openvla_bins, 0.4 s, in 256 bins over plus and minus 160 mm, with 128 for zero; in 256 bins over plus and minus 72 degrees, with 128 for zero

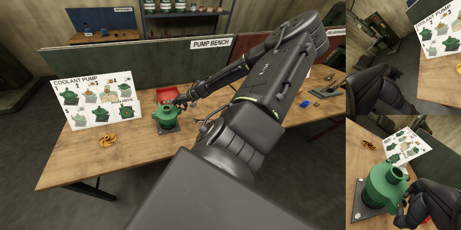R 37 -38 676, -7 65 76, -86 -43 29, 15, tips 14 20 90, 14 58 92, 5 37 62, -8 34 54, -18 33 49. L -477 107 297, 0 68 74, 83 42 -38, 81, tips 13 10 103, 18 -89 104, 3 -90 105, -11 -90 102, -24 -88 86. Base. Head -56 48. Camera 598, 0 -67 -74

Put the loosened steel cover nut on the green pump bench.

130 129 128 124 176 193 46 128 128 128 128 128 128 128 128 128 128 128 129 128 128 129 128 128 128 128 128 128 255 128 128 128 128 128 128 128 128 128 128 128 128 128 128 128 128 128 128 128 128
